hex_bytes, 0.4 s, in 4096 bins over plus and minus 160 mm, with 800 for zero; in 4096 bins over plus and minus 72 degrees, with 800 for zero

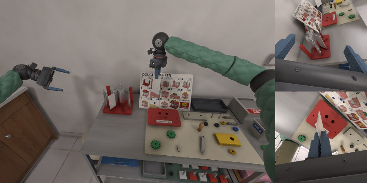R 123 358 652, 1 100 0, 69 0 72, 2. L -448 369 619, 95 31 8, -11 55 -83, 110. Base. Camera 1567, 0 59 81, 100 0 0

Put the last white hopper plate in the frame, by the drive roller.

CA649E7388068068D8FF57FD8057F6800800800000800800800
